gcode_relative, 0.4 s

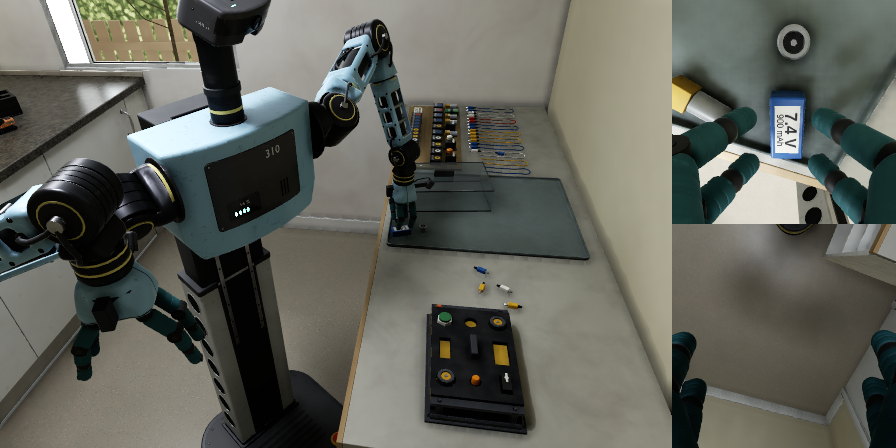R 328 -334 419, 0 0 -100, 57 82 0, 112, tips 19 -66 131, 19 66 131, -19 66 131, -19 -66 131. L 51 510 53, 0 0 -100, 83 -56 0, 35, tips 19 26 131, 19 -26 131, -19 -26 131, -19 26 131. Base. Camera 800 -414 881, -61 54 -58, 69 72 -5

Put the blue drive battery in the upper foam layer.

T1 G91 G1 X-0.1 Y-0.3 Z0.0
T2 G91 G1 X1.3 Y-2.4 Z-16.1 A0.0 B0.0 C0.0 S35.7
